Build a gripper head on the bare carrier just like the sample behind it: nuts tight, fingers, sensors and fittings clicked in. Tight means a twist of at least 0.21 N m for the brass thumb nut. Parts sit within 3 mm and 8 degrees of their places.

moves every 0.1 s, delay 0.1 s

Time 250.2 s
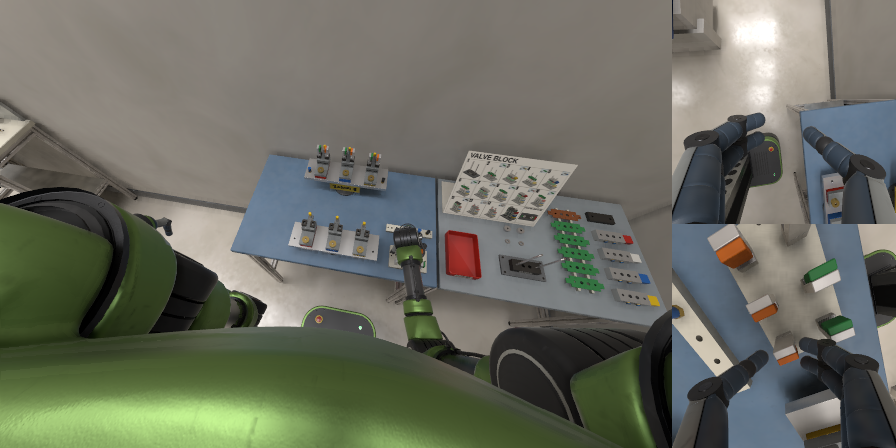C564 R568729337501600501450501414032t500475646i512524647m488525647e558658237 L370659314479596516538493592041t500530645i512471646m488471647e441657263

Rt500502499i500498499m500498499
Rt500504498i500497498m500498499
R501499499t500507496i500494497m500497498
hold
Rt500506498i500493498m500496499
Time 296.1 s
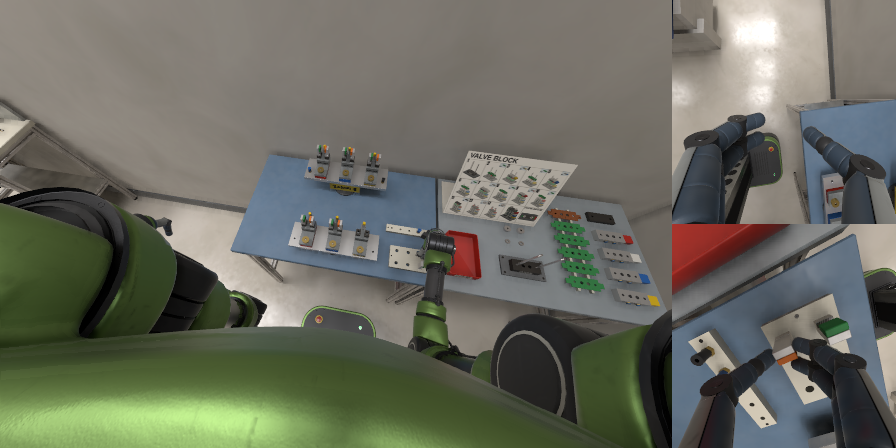C564 R593728332500600501450501414015t500484646i512518648m488515646e557658236 L370659314479596516538493592041t500530645i512471646m488471647e441657263

hold
Rt500507498i500491497m500496499
Ri500490497
hold
Rt500506498
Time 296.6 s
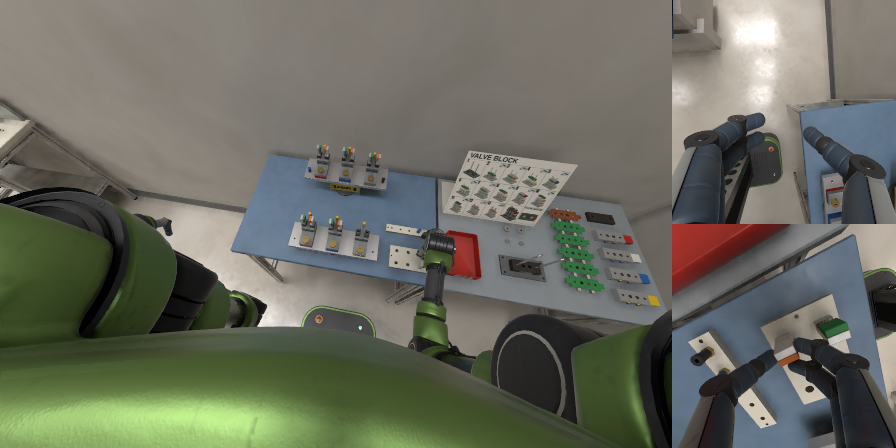C564 R593728331500600501450501414011t500486645i512518647m488510645e557658236 L370659314479596516538493592041t500530645i512471646m488471647e441657263

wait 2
R499489499
R495479499
R479468503
R462462508
R446462513
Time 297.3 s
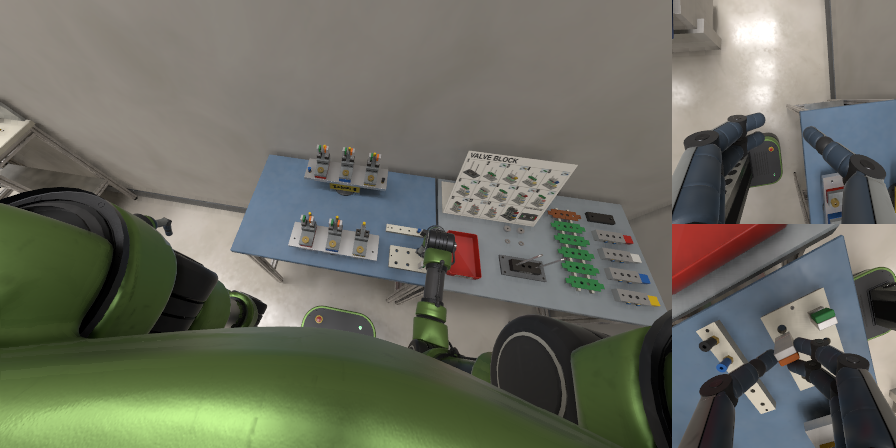C564 R589720332500600501450501414011t500486645i512518647m488510645e556658234 L370659314479596516538493592041t500530645i512471646m488471647e441657263

R438465515500501500500
R436468515
R437469514500502500500
R437468514
R436468515
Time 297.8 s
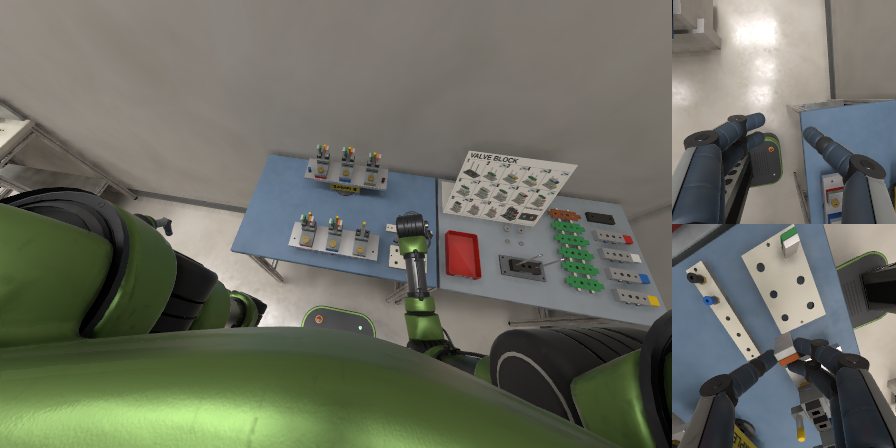C564 R563706339502600501448502414011t500486645i512518647m488510645e558658237 L370659314479596516538493592041t500530645i512471646m488471647e441657263

R435469515500501501500
R437472514
R447483511499501501500
R461495508
R478505503
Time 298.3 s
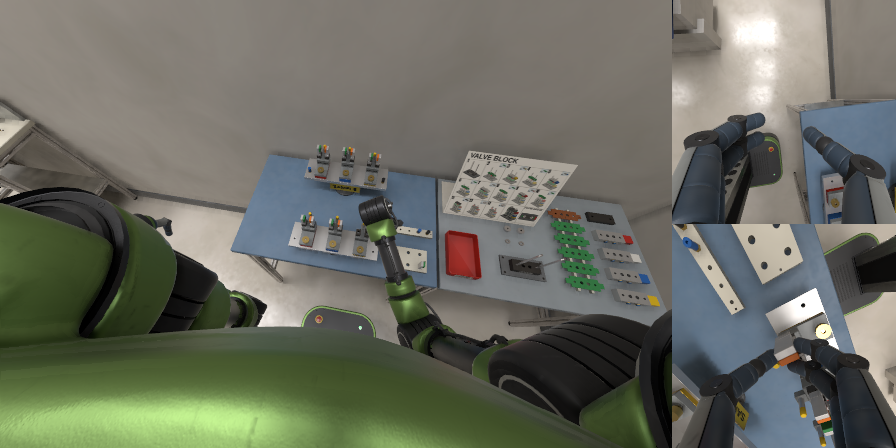C564 R537695345501600501447502415011t500486645i512518647m488510645e555657249 L370659314479596516538493592041t500530645i512471646m488471647e441657263

R491510500
R499510499t500505499i500489496
R501507499
R501504499
hold
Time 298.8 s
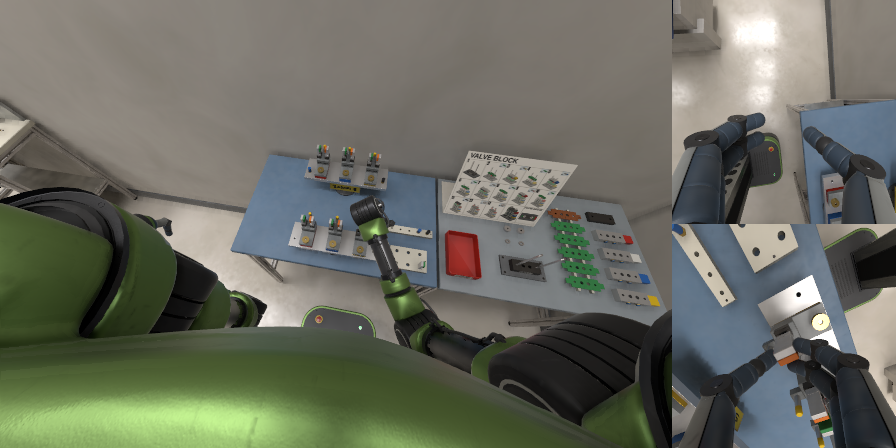C564 R533699346501600500447501415012t500485645i512518647m488510645e553657251 L370659314479596516538493592041t500530645i512471646m488471647e441657263

Rt500507498i500488497m500499500
hold
hold
hold
hold
hold
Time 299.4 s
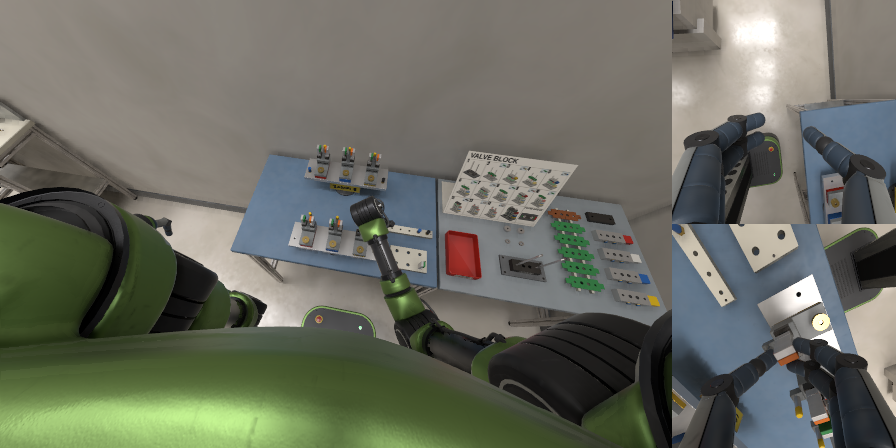C564 R533699346501600500447501415011t500485645i512518648m488509645e554657251 L370659314479596516538493592041t500530645i512471646m488471647e441657263

R501499498
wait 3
R501500500499500501500
R502501501496501502500
R502503502495501502500
R501504502
R501506501
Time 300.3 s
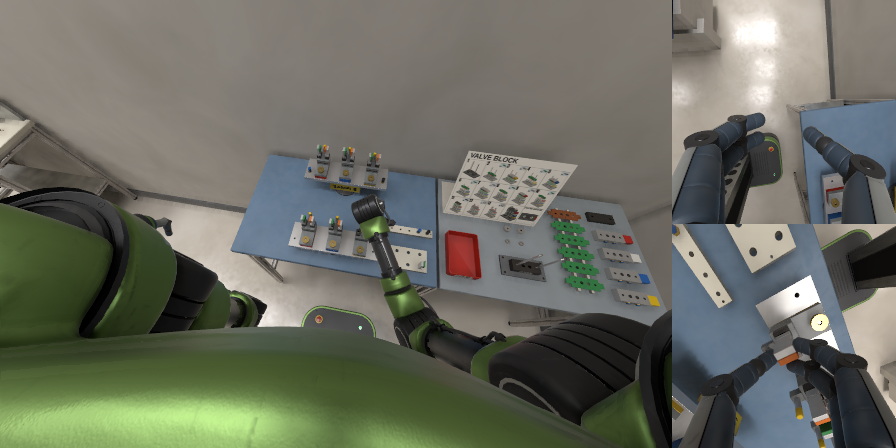C564 R533699346499600497446497416011t500485645i512518648m488509645e553656253 L370659314479596516538493592041t500530645i512471646m488471647e441657263

R500506499
R500506498
R500506498
R501506499
R501506499
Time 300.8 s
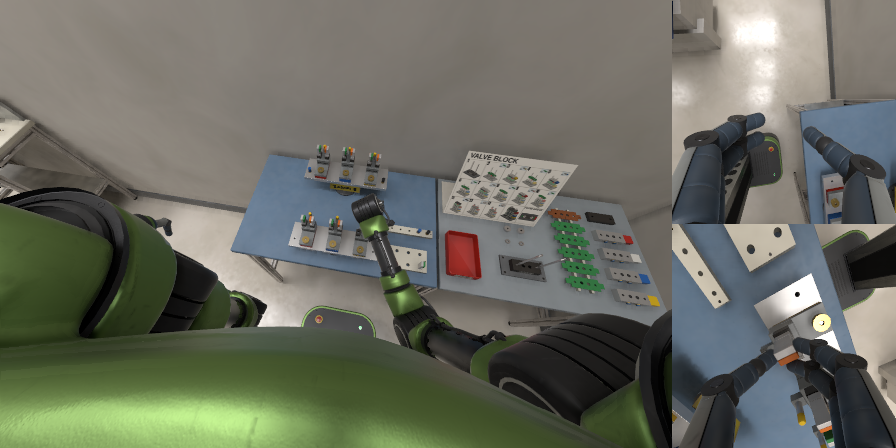C564 R533702347499600496446496416011t500485645i512518648m488509645e553656254 L370659314479596516538493592041t500530645i512471646m488471647e441657263

R501506499
R501507499
R501499499
hold
hold
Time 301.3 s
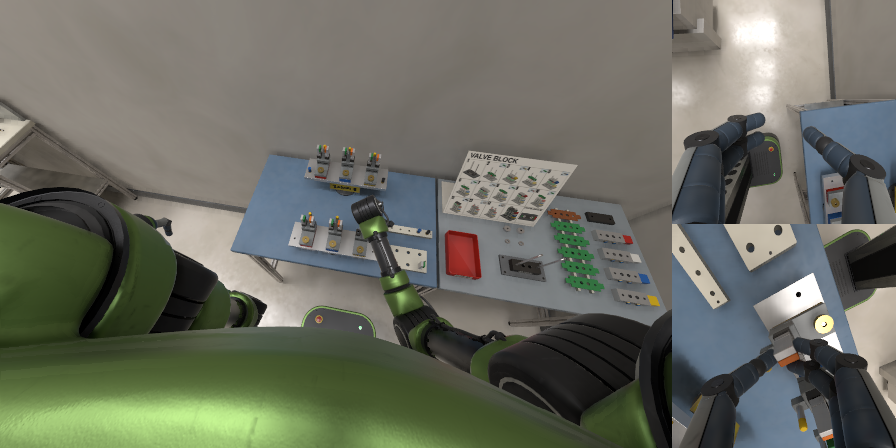C564 R533704347499600496446496416011t500486645i512518648m488509645e553656254 L370659314479596516538493592041t500530645i512471646m488471647e441657263

hold
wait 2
R501498498t500506498i500487495
R501497498
R500497498
hold
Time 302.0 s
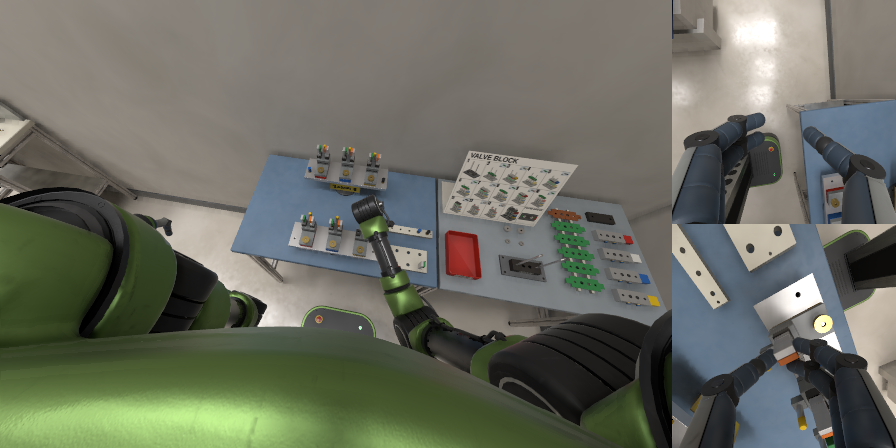C564 R533703346499600496446496416011t500485646i512517648m488509645e553656253 L370659314479596516538493592041t500530645i512471646m488471647e441657263

hold
R501498498t500505498i500491497
Rt500502499i500497499
R501499499t500499500i500501500m500501500
R501494499t500498500i500502500m500502500
R501472499t500497500i500504500m500504500
R505451498t500496500i500504500m500505501
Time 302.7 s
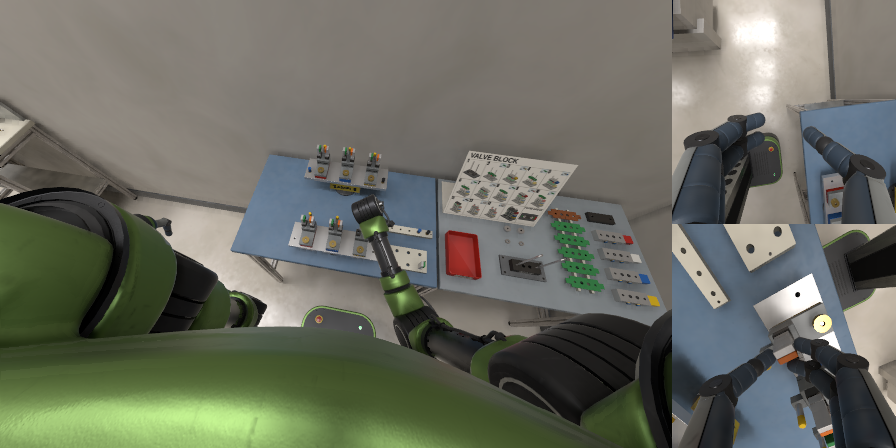C564 R533702346499600496446496416015t500483646i512519648m488510644e553656253 L370659314479596516538493592041t500530645i512471646m488471647e441657263

R521453489t500491499i500508499m500511501
R539472478501499500500i500505499m500511501
R555498469i500503499m500509501
R562516466501499499500t500498500m500505501
R563524466501499499500i500499500m500503501
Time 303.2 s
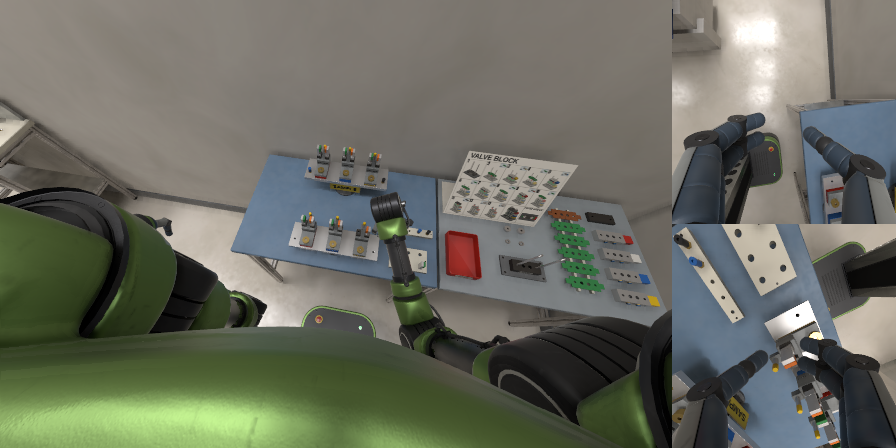C564 R546690339499600497447497415033t500474645i512526647m488523646e556657248 L370659314479596516538493592041t500530645i512471646m488471647e441657263

R561526466502499499500
R561525468502499499500
R561525468502499499500
R561525469502499499500
R559528470502499499500
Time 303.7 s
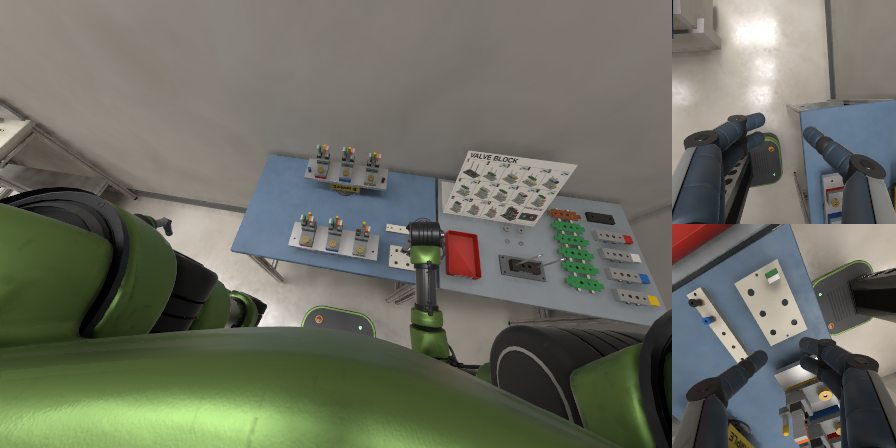C564 R573701326499600499449499414034t500473645i512525647m488525647e557657228 L370659314479596516538493592041t500530645i512471646m488471647e441657263

R550538474
R539548480501499498500
R523550488
R511544494
R504532498
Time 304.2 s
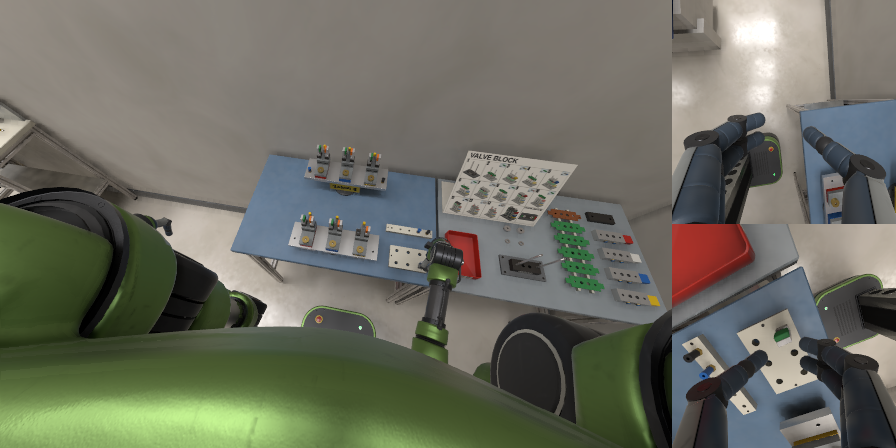C564 R591719318500600500450500414034t500473645i512525647m488525647e552656222 L370659314479596516538493592041t500530645i512471646m488471647e441657264

R501521499
R500513500
R499508500
hold
hold
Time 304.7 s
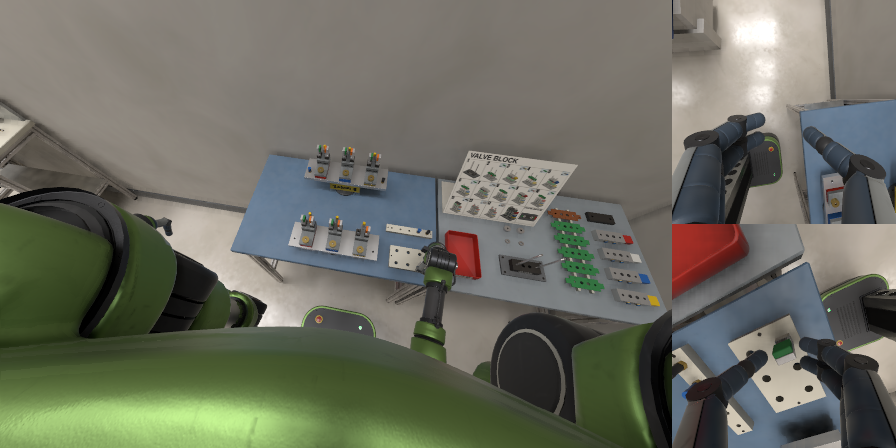C564 R591727318501600500450501414034t500473645i512525647m488525647e552656223 L370659314479596516538493592041t500530645i512471646m488471647e441657263

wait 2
R501500499
R500501500t500508500i500491500m500492500
R499502501500501501500t500512500i500488500m500488500
R499502501t500512500i500489500m500489500
R500502501t500503499i500497499m500497499
R500502500t500504498i500495498m500497499
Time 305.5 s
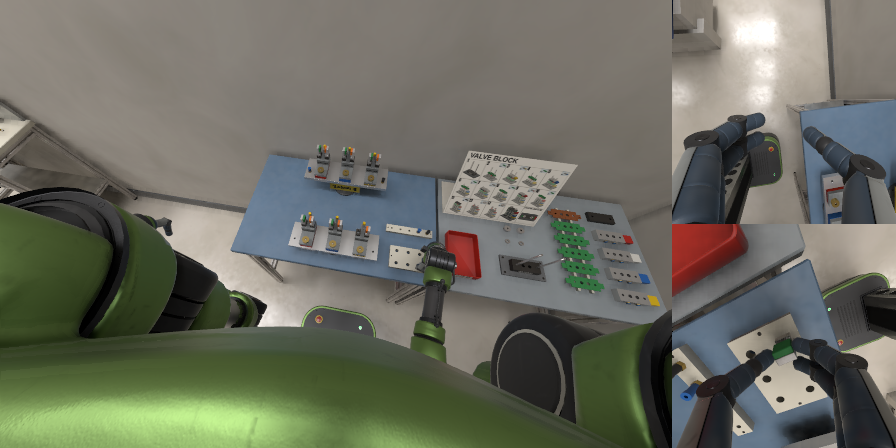C564 R591728318500600500449501414016t500483646i512517647m488515647e552656224 L370659314479596516538493592041t500530645i512471646m488471647e441657263

Rt500506497i500492497m500496498
hold
Rt500507498m500496499
Ri500491497
hold
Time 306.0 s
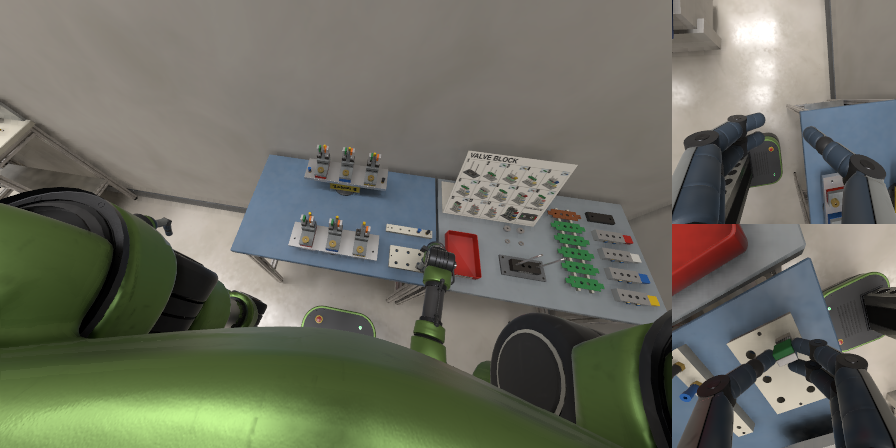C564 R591728318500600500449500414012t500484645i512517647m488510645e552656224 L370659314479596516538493592041t500530645i512471646m488471647e441657263

hold
R500490499
R498478500
R488461504501500500500
R474451509
R458449516
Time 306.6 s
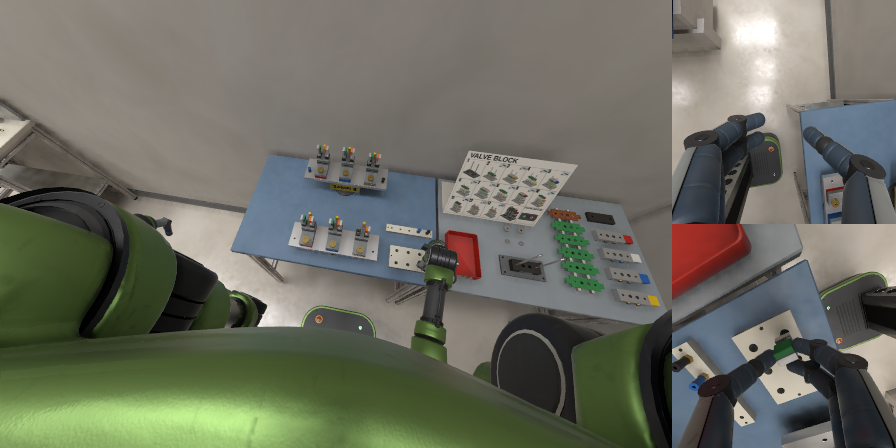C564 R589722319500600501449501414012t500484645i512517647m488509645e552656223 L370659314479596516538493592041t500530645i512471646m488471647e441657263

R447452521
R441456526500501501500
R439458527
R437460528
R435462528
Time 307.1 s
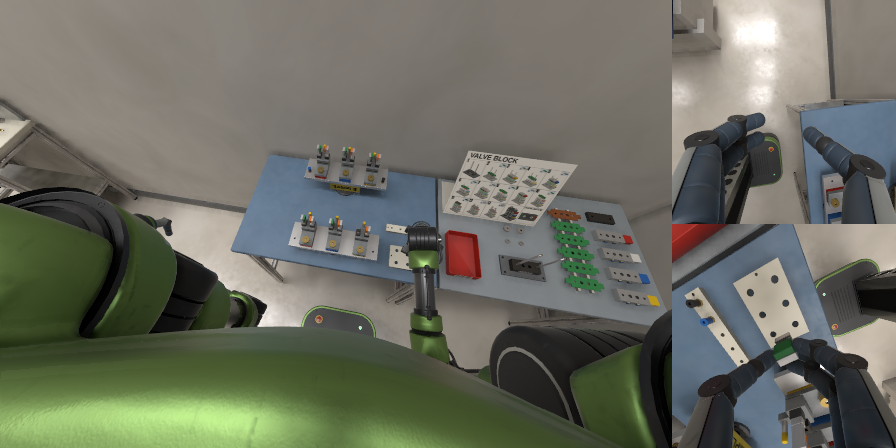C564 R568701328501600501448501414011t500484645i512517647m488509645e558657227 L370659314479596516538493592041t500530645i512471646m488471647e441657263

R436462528500501500500
R439462529
R438461529
R438465528
R447492522
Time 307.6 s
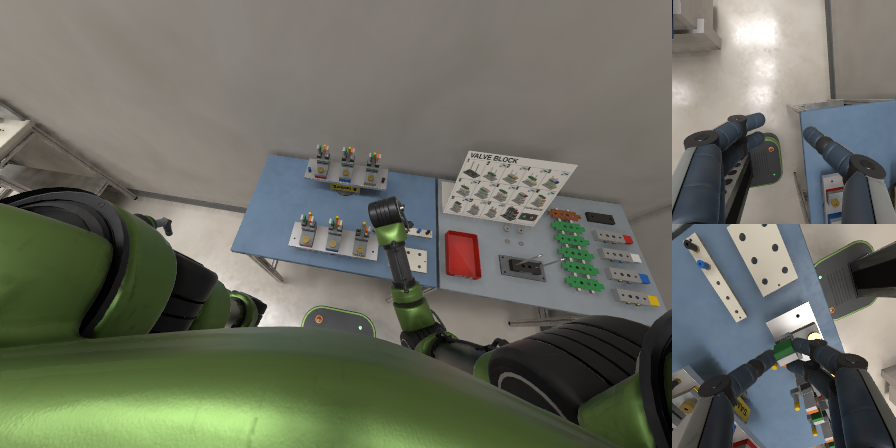C564 R540685341501600502448502415011t500484645i512517647m488509645e556657247 L370659314479596516538493592041t500530645i512471646m488471647e441657263

R459523515
R477542507500501501500
R489544502
R498535500
R501524499
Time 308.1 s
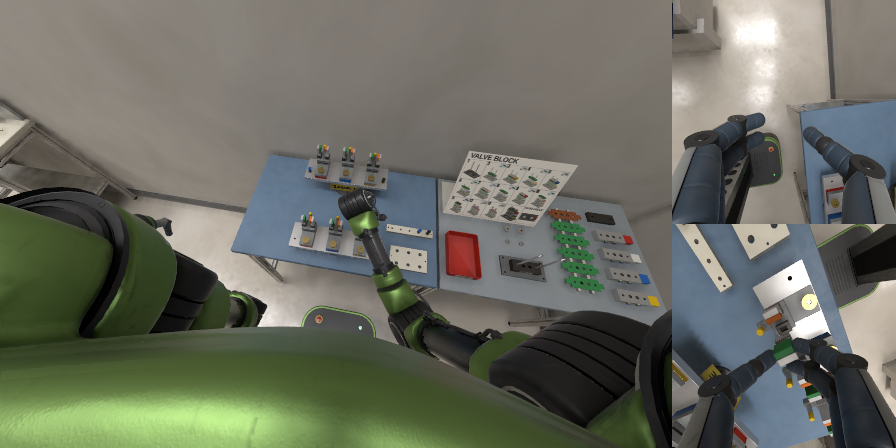C564 R524692347501600501447501415011t500484645i512517647m488509645e551656256 L370659314479596516538493592041t500530645i512471646m488471647e441657263

R502514499
R502508499
R501504499
hold
hold
